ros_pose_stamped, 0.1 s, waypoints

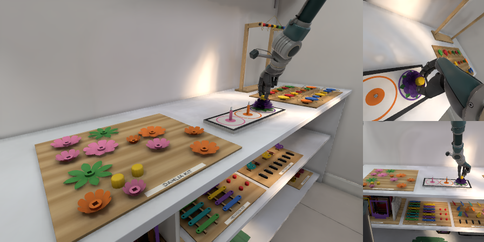R 269 -707 80, 0 0 -100, 50 -87 0, 31, tips 15 24 125, 23 70 126, 6 70 126, -10 40 66, -21 39 60. Base. Camera 100 158 261, 54 -77 -35, -82 -57 -2
pose: {position: {x: 0.2686, y: -0.7072, z: 0.0805}, orientation: {x: 0.966, y: 0.258, z: -0.001, w: 0.001}}
gripper: {position: 0.0310}
thumb: {thumb_x: 0.0147, thumb_y: 0.0239, thumb_z: 0.1247}
index: {index_x: 0.0233, index_y: 0.0700, index_z: 0.1255}
middle: {middle_x: 0.0063, middle_y: 0.0698, middle_z: 0.1256}
ring: {ring_x: -0.0098, ring_y: 0.0402, ring_z: 0.0658}
little: {little_x: -0.0212, little_y: 0.0392, little_z: 0.0595}
base: {forward: 0.0000, left: 0.0000, turn_left: 0.000}

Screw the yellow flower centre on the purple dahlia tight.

pose: {position: {x: 0.2686, y: -0.7071, z: 0.0804}, orientation: {x: 0.966, y: 0.258, z: -0.002, w: 0.000}}
gripper: {position: 0.0323}
thumb: {thumb_x: 0.0148, thumb_y: 0.0233, thumb_z: 0.1245}
index: {index_x: 0.0233, index_y: 0.0702, index_z: 0.1255}
middle: {middle_x: 0.0063, middle_y: 0.0700, middle_z: 0.1257}
little: {little_x: -0.0207, little_y: 0.0396, little_z: 0.0580}
base: {forward: -0.0004, left: 0.0000, turn_left: 0.000}
